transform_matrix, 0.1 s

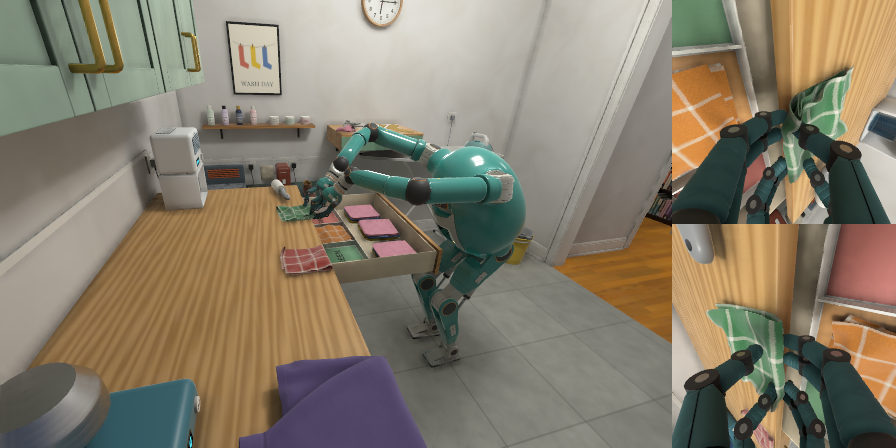R 714 -141 889, 62 19 -76, -76 -10 -64, 21, tips 0 -32 146, 12 5 147, -12 6 147. L 712 -61 888, 62 -18 -76, 76 -9 64, 3, tips 0 14 147, 12 -4 148, -12 -8 147. Base. Camera 940 1108 1433, -24 -86 -44, -97 25 3
right matrix: 0.193 -0.761 0.619 0.714 -0.978 -0.098 0.185 -0.141 -0.080 -0.641 -0.763 0.889; gripper: 0.021; thumb: 0.000 -0.032 0.146; index: 0.012 0.005 0.147; middle: -0.012 0.006 0.147
left matrix: 0.188 0.759 0.624 0.712 0.979 -0.094 -0.181 -0.061 -0.078 0.645 -0.760 0.888; gripper: 0.003; thumb: 0.000 0.014 0.147; index: 0.012 -0.004 0.148; middle: -0.012 -0.008 0.147
base: 0.000 0.000 0.000

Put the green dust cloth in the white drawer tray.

right matrix: 0.193 -0.761 0.619 0.714 -0.978 -0.098 0.185 -0.141 -0.080 -0.641 -0.764 0.890; gripper: 0.016; index: 0.012 0.001 0.147; middle: -0.012 0.000 0.147
left matrix: 0.188 0.759 0.623 0.712 0.979 -0.094 -0.181 -0.061 -0.079 0.644 -0.761 0.890; gripper: 0.000; thumb: 0.000 0.012 0.146; index: 0.012 0.000 0.146; middle: -0.012 -0.001 0.146
